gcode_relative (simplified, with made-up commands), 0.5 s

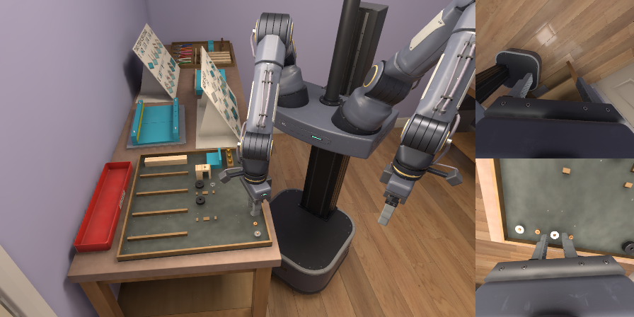R 526 56 41, 0 0 -100, -46 -89 0, 28. L 377 372 140, 0 -1 -100, 100 7 0, 90. Base. Camera 1025 420 713, -60 -51 -62, -65 76 0

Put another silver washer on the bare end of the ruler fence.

T1 G91 G1 X0.0 Y0.0 Z-14.2
